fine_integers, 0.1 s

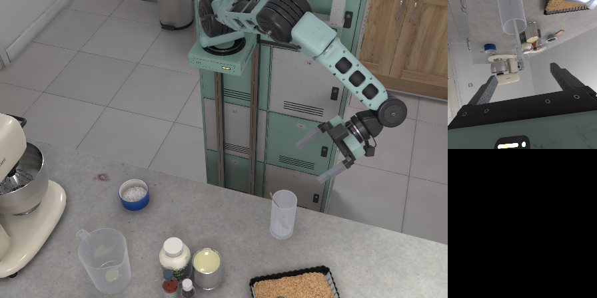R 614 248 279, 54 -68 -49, 77 63 -2, 110. Camera 1499 341 1260, -64 -23 -73, -32 95 -2
61391,24757,27935,9061,19340,-5483,11000

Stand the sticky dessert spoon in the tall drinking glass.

61396,24835,28154,9116,19341,-5495,11000
